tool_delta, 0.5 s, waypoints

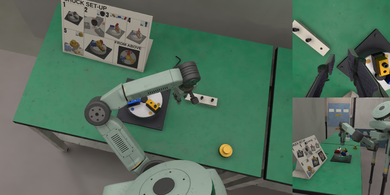R 170 1276 469, 0 100 0, -87 0 -49, 29. Base. Camera 2256, 1 94 34, 100 -1 0

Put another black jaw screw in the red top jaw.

R518421527500501381504 B500500500
